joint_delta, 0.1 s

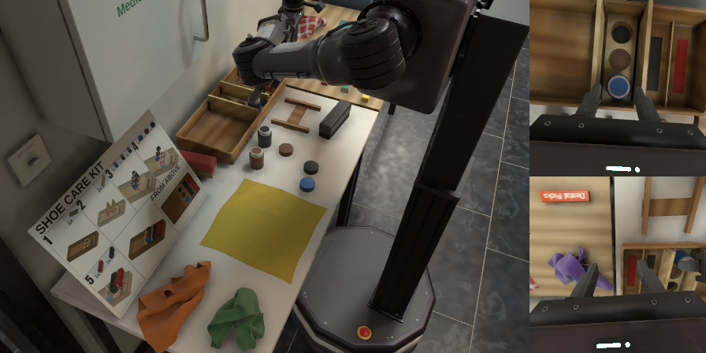R joints 98 51 -119 96 -67 3 124, 486 -286 945, 0 0 -100, -17 98 0, 59. L joints 64 -6 -96 63 -64 -45 -23, 508 -99 853, 42 4 -91, 10 -100 0, 49. Torso joints 821. Base. Camera -113 927 1781, 34 -58 -74, -87 -50 0

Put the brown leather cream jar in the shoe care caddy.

R492489503502502491517500 L503529515563455481542505 B500500500
